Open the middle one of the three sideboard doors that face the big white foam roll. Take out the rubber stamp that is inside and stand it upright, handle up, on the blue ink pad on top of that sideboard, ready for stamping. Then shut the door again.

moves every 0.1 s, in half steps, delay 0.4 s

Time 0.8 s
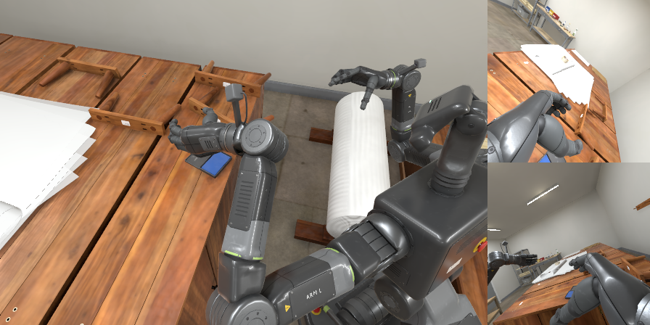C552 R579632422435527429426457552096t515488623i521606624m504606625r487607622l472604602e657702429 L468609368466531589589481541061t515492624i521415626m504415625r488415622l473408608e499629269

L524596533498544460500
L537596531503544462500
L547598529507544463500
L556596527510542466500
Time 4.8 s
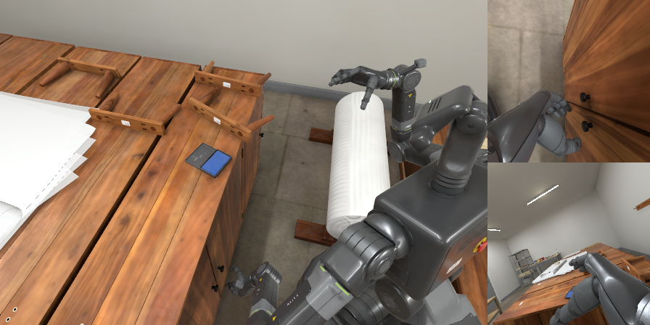C552 R579632422435527429426457552096t515488623i521606624m504606625r487607622l472604602e657702430 L488785328444554562508429570053t515487624i521419626m504420625r488419622l473416609e512690261

L501494501
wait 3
L486510512
L473522524
L463532531
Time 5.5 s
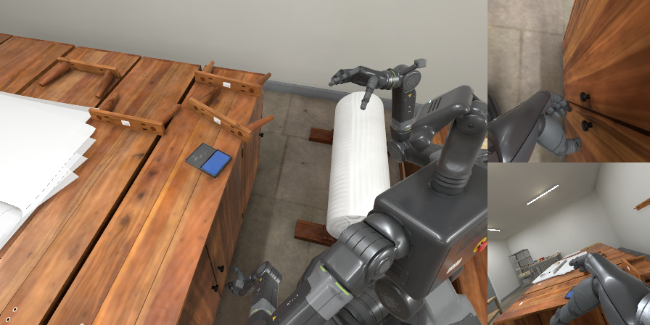C552 R579632422435527429426457552096t515488623i521606624m504606625r487607622l472604602e657702430 L488785328444554562507428570053t515487624i521419626m504420625r488419622l473416609e512690261

L463534531
L467528530
L474522525
L481516521
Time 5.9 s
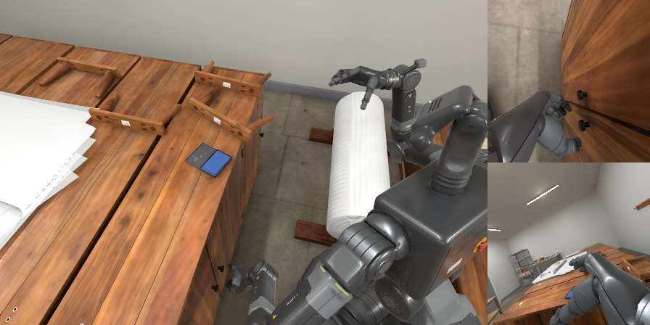C552 R579632422435527429426457552096t515488623i521606624m504606625r487607622l472604602e657702430 L485788331443554562508428569053t515487624i521419626m504420625r488419622l473416609e513693263

L485512516
L492506512
hold
hold
